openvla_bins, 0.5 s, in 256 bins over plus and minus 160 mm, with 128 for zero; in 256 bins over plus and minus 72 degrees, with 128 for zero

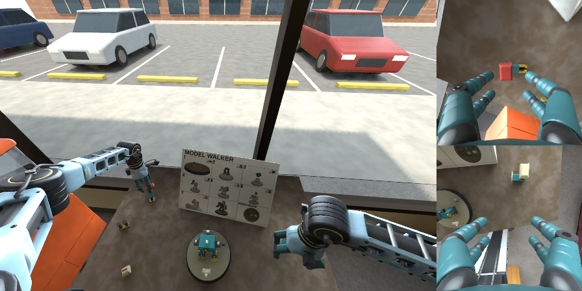R 214 309 466, 0 75 67, 96 19 -21, 69, tips 19 -43 131, 19 43 131, -19 43 131, -19 -43 131. L -349 183 780, 1 75 66, 41 60 -69, 49, tips 19 33 131, 19 -33 131, -19 -33 131, -19 33 131. Base. Head 11 42. Camera 1598, 0 -74 -67

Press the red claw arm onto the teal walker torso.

128 128 128 128 128 128 159 128 128 128 128 128 128 128 128 128 128 128 128 127 128 129 128 128 128 113 128 128 128 128 128 128 128 128 128 128 128 128 128 128 128 128 128
